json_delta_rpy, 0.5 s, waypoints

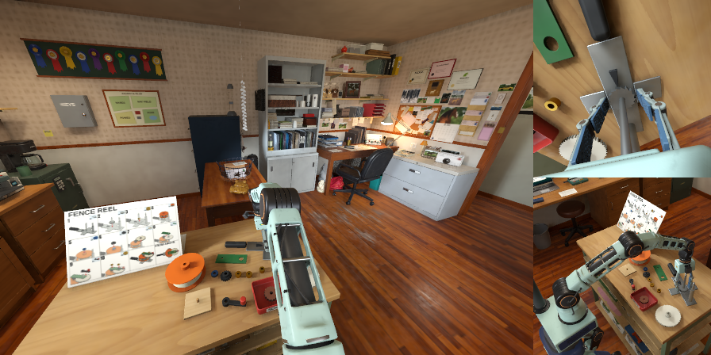R 642 -189 28, -7 -16 -98, 91 -41 0, 67. Camera 4 98 682, 84 -37 -39, -40 -92 0

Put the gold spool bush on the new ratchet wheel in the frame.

{"arm": {"position": {"x": -0.9, "y": -1.6, "z": 66.1}, "rotation": {"roll": 4.0, "pitch": -1.7, "yaw": 0.0}, "grip": 0.42}}
